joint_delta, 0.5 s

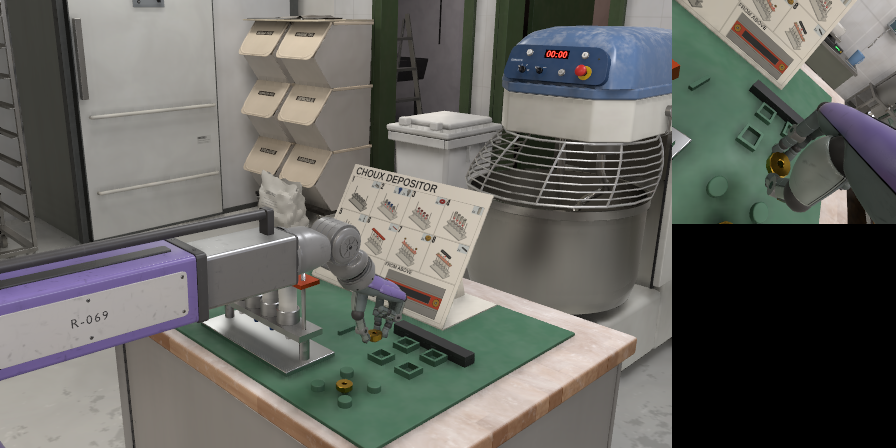R joints 2 89 136 1 -52 -1, 778 -2 998, 0 1 -100, 100 -1 0, 22, tips 15 27 122, 24 64 123, 6 65 123, -8 29 64, -16 31 56. Torso joints 712. Base. Camera -36 -784 1550, 65 70 -30, 74 -68 0

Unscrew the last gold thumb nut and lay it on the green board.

R497438504498564503485t502516495i498492498m500492497r500500499l501500501 B500500500
